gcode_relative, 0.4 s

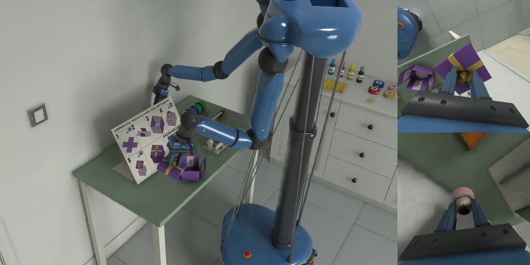R 658 -319 140, 28 14 -95, -46 89 0, 36. L 455 341 267, 30 7 -95, 84 46 30, 32. Base. Camera 217 1659 1356, 8 -82 -57, -99 -11 1

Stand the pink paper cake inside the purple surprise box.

T1 G91 G1 X-9.6 Y-9.1 Z4.1 A0.1 B0.0 C-0.5 S33.6
T2 G91 G1 X0.0 Y0.0 Z0.0 A0.0 B0.0 C0.0 S26.5
